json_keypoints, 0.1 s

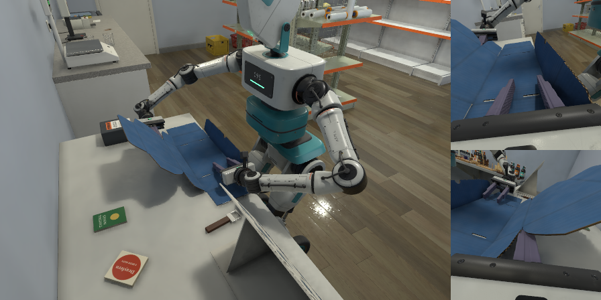R 528 -179 829, -6 97 -24, 99 10 14, 0. L 340 49 801, 0 -95 -32, -100 0 0, 54. Base. Camera 748 871 1522, -38 -72 -58, -88 47 -1
{"right": {"points": [534.8, -295.2, 857.7, 517.8, -179.9, 827.3, 537.5, -178.0, 830.2]}, "left": {"points": [340.0, 163.0, 840.1, 302.6, 49.5, 801.3, 376.6, 49.4, 801.1]}, "base": [0.0, 0.0, 0.000]}

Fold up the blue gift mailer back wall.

{"right": {"points": [534.7, -295.1, 857.7, 517.7, -179.8, 827.4, 537.4, -177.9, 830.3]}, "left": {"points": [340.0, 162.9, 837.1, 302.6, 49.5, 798.3, 376.6, 49.3, 798.1]}, "base": [-0.1, 0.0, 0.000]}
